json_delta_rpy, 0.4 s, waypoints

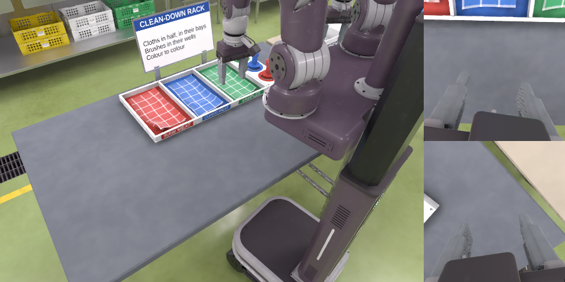R 245 -386 193, 0 0 -100, -69 -73 0, 62. L 328 92 201, 0 0 -100, -32 -95 0, 62. Base. Camera -235 752 758, 50 -51 -70, -71 -71 1

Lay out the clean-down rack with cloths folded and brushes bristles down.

{"done": true}
